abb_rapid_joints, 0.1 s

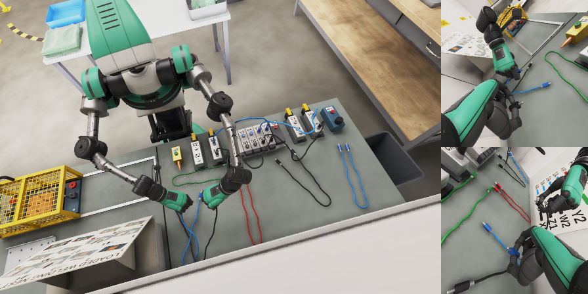R joints 89 16 -73 66 79 -59 -31, 653 39 86, 24 -8 -97, 30 95 0, 1, tips 18 35 106, 19 57 108, 7 45 62, -10 43 56, -22 42 51. L joints 99 21 -62 31 101 -90 -84, 679 185 150, 14 0 -99, 4 100 0, 2, tips 18 -34 106, 18 -58 108, 7 -45 63, -10 -43 56, -22 -42 51. Torso joints 194. Base. Camera 888 234 992, -46 3 -89, 25 96 -9
T_ROB_R: MoveAbsJ [89.5,15.7,-72.9,66.3,78.8,-59.1,-30.7], vmax, fine, tool0;
T_ROB_R: g_MoveTo 1.2;
T_ROB_R: Set_thumb [18.3,34.8,106.2];
T_ROB_R: Set_index [19.0,56.7,108.2];
T_ROB_R: Set_middle [6.5,45.3,62.1];
T_ROB_R: Set_ring [-9.9,43.3,55.6];
T_ROB_R: Set_little [-22.0,42.4,50.8];
T_ROB_L: MoveAbsJ [98.6,20.8,-61.7,30.6,101.0,-90.4,-84.1], vmax, fine, tool0;
T_ROB_L: g_MoveTo 2.5;
T_ROB_L: Set_thumb [17.6,-34.1,106.0];
T_ROB_L: Set_index [18.3,-58.3,108.1];
T_ROB_L: Set_middle [6.6,-44.8,62.6];
T_ROB_L: Set_ring [-10.5,-42.7,55.8];
T_ROB_L: Set_little [-21.9,-41.8,50.5];
Set_torso [194.5];
Set_base [0.0,0.0,0.0];

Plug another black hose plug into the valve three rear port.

T_ROB_R: MoveAbsJ [87.7,12.6,-75.2,65.9,73.9,-56.1,-24.4], vmax, fine, tool0;
T_ROB_R: g_MoveTo 0.0;
T_ROB_R: Set_thumb [19.1,41.9,103.6];
T_ROB_R: Set_index [20.4,48.8,103.4];
T_ROB_R: Set_middle [6.5,45.3,62.0];
T_ROB_R: Set_ring [-10.0,43.4,55.3];
T_ROB_R: Set_little [-21.6,42.4,51.0];
T_ROB_L: MoveAbsJ [98.5,20.8,-61.7,30.6,101.0,-90.3,-84.0], vmax, fine, tool0;
T_ROB_L: g_MoveTo 0.0;
T_ROB_L: Set_thumb [18.4,-40.3,102.9];
T_ROB_L: Set_index [19.6,-51.3,104.2];
T_ROB_L: Set_middle [6.6,-44.6,63.2];
T_ROB_L: Set_ring [-10.7,-42.9,55.7];
T_ROB_L: Set_little [-21.4,-41.8,50.4];
Set_base [0.0,0.1,0.0];
